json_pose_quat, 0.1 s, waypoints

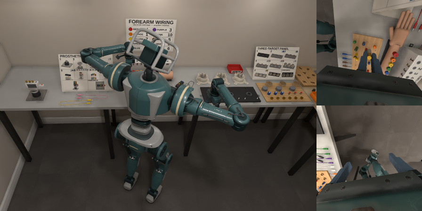R 290 -343 1023, 0 0 -100, -71 -70 0, 110. L 368 352 1006, 0 0 -100, 86 50 0, 12. Base. Camera -891 -475 2120, 65 28 -71, 46 -89 6
{"right": {"position": [0.290, -0.343, 1.023], "rotation": [0.000, 0.922, -0.386, 0.000], "gripper": 0.110}, "left": {"position": [0.368, 0.352, 1.006], "rotation": [0.003, 0.499, 0.867, 0.000], "gripper": 0.012}, "base": [0.000, 0.000, 0.000]}

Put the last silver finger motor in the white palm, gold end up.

{"right": {"position": [0.289, -0.344, 1.022]}, "left": {"position": [0.343, 0.396, 1.012], "rotation": [-0.002, 0.499, 0.867, -0.001], "gripper": 0.000}, "base": [0.000, -0.001, 0.000]}
